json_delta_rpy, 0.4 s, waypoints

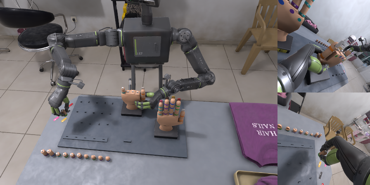R 510 -429 138, 5 -4 -100, 83 -55 6, 9, tips 15 35 123, 24 58 124, 6 61 125, -10 43 56, -22 42 51. L 410 -59 103, -9 -98 -15, -100 9 -1, 22, tips 15 -28 124, 24 -65 125, 7 -65 125, -11 -43 56, -22 -41 51. Base. Camera 1028 -11 871, -66 -4 -75, -2 100 -4

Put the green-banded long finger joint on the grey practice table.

{"right": {"position": {"x": 17.7, "y": -64.7, "z": -68.5}, "rotation": {"roll": -0.5, "pitch": -0.7, "yaw": -6.3}, "grip": 0.00, "thumb": {"thumb_x": 3.0, "thumb_y": 24.2, "thumb_z": -10.8}, "index": {"index_x": -2.3, "index_y": -11.6, "index_z": -4.9}, "middle": {"middle_x": -0.5, "middle_y": -13.9, "middle_z": -6.3}, "ring": {"ring_x": -0.1, "ring_y": 0.2, "ring_z": -0.1}, "little": {"little_x": 0.5, "little_y": -0.2, "little_z": 0.1}}, "left": {"position": {"x": -0.5, "y": -0.4, "z": -3.2}, "rotation": {"roll": 0.1, "pitch": 0.0, "yaw": -0.6}, "grip": 0.08, "thumb": {"thumb_x": -0.9, "thumb_y": -29.1, "thumb_z": -11.0}, "index": {"index_x": -2.2, "index_y": 16.8, "index_z": -5.9}, "middle": {"middle_x": -0.9, "middle_y": 15.1, "middle_z": -6.6}, "ring": {"ring_x": -0.2, "ring_y": -0.2, "ring_z": -0.1}, "little": {"little_x": 0.3, "little_y": 0.0, "little_z": -0.1}}, "base": {"forward": 0.0, "left": -0.2, "turn_left": 0.0}}
